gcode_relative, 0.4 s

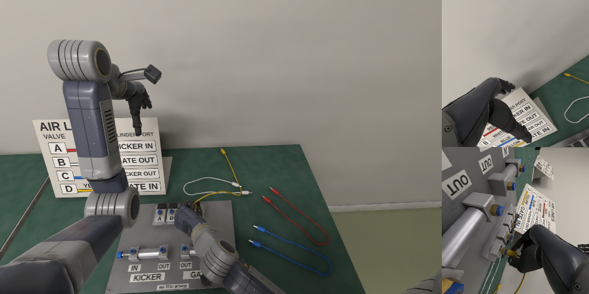R 407 71 74, 80 -18 -57, 22 97 1, 3, tips 15 33 125, 16 59 126, 6 43 74, -10 41 66, -21 40 60. L 559 194 344, 0 0 -100, -100 0 0, 96, tips 15 12 123, 21 -106 124, 4 -106 125, -13 -107 122, -28 -104 102. Base. Camera 112 -3 696, 68 -3 -74, -5 -100 0

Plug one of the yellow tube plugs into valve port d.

T1 G91 G1 X0.0 Y0.0 Z0.0 A0.0 B0.0 C0.0 S0.5
T1 M100 (thumb) 1.5 18.2 -6.7
T1 M100 (index) 2.4 -14.6 -7.2
T1 M100 (middle) 0.0 0.0 -3.1
T1 M100 (ring) 0.0 0.0 -3.1
T1 M100 (little) -0.1 0.0 -2.1
